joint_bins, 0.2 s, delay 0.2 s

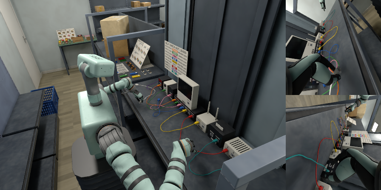R joints 18 80 -25 129 67 -42 -21, 437 -277 112, 68 -16 -72, 24 97 1, 14, tips 13 21 104, 13 59 105, 6 37 62. L joints -9 54 13 128 94 -86 -11, 351 348 67, 23 19 -95, -60 80 1, 3, tips 13 -29 104, 13 -52 105, 6 -38 53. Torso joints 387. Base. Camera -13 -797 882, 27 80 -53, 93 -36 -7

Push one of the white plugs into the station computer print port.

126 130 128 126 130 132 124 45 128 128 128 128 128 128 128 128 128 130 129 126 129 126 127 131 0 128 128 128 128 128 128 128 128 128 128 128 127 128
